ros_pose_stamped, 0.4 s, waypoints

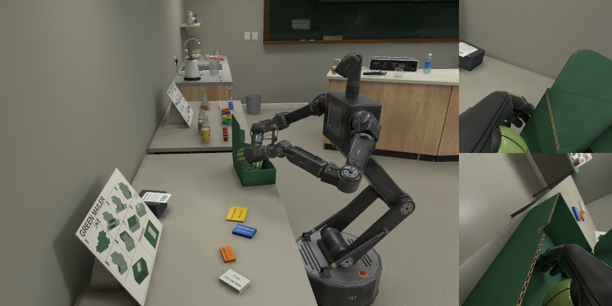R 495 -42 817, 32 3 -95, -4 100 2, 89, tips 15 -5 124, 21 99 125, 4 99 125, -12 99 121, -27 98 106. L 553 101 973, 9 -88 -47, -99 -10 0, 76, tips 15 1 125, 21 -89 126, 4 -90 126, -13 -90 122, -27 -92 108. Base. Camera 819 1643 1610, -11 -92 -38, -99 12 -1
right_pose: {position: {x: 0.4955, y: -0.0415, z: 0.8167}, orientation: {x: -0.019, y: 0.986, z: 0.013, w: 0.162}}
right_gripper: {position: 0.0892}
right_thumb: {thumb_x: 0.0148, thumb_y: -0.0054, thumb_z: 0.1243}
right_index: {index_x: 0.0209, index_y: 0.0990, index_z: 0.1249}
right_middle: {middle_x: 0.0039, middle_y: 0.0986, middle_z: 0.1254}
right_ring: {ring_x: -0.0125, ring_y: 0.0987, ring_z: 0.1214}
right_little: {little_x: -0.0273, little_y: 0.0975, little_z: 0.1059}
left_pose: {position: {x: 0.5529, y: 0.1009, z: 0.9725}, orientation: {x: 0.637, y: -0.573, z: 0.383, w: 0.345}}
left_gripper: {position: 0.0758}
left_thumb: {thumb_x: 0.0150, thumb_y: 0.0013, thumb_z: 0.1248}
left_index: {index_x: 0.0208, index_y: -0.0894, index_z: 0.1257}
left_middle: {middle_x: 0.0039, middle_y: -0.0896, middle_z: 0.1258}
left_ring: {ring_x: -0.0126, ring_y: -0.0900, ring_z: 0.1217}
left_little: {little_x: -0.0271, little_y: -0.0917, little_z: 0.1083}
base: {forward: 0.0000, left: 0.0000, turn_left: 0.000}

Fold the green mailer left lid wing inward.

right_pose: {position: {x: 0.4945, y: -0.0420, z: 0.8396}, orientation: {x: -0.022, y: 0.987, z: 0.014, w: 0.156}}
right_gripper: {position: 0.0722}
right_thumb: {thumb_x: 0.0188, thumb_y: 0.0069, thumb_z: 0.1262}
right_index: {index_x: 0.0229, index_y: 0.0908, index_z: 0.1268}
right_middle: {middle_x: 0.0039, middle_y: 0.0987, middle_z: 0.1254}
right_ring: {ring_x: -0.0124, ring_y: 0.0989, ring_z: 0.1214}
right_little: {little_x: -0.0279, little_y: 0.0984, little_z: 0.1053}
left_pose: {position: {x: 0.5450, y: 0.1606, z: 0.9717}, orientation: {x: 0.636, y: -0.574, z: 0.383, w: 0.346}}
left_gripper: {position: 0.0699}
left_thumb: {thumb_x: 0.0152, thumb_y: -0.0041, thumb_z: 0.1245}
left_index: {index_x: 0.0208, index_y: -0.0889, index_z: 0.1257}
left_middle: {middle_x: 0.0038, middle_y: -0.0890, middle_z: 0.1257}
left_ring: {ring_x: -0.0127, ring_y: -0.0901, ring_z: 0.1217}
left_little: {little_x: -0.0271, little_y: -0.0919, little_z: 0.1083}
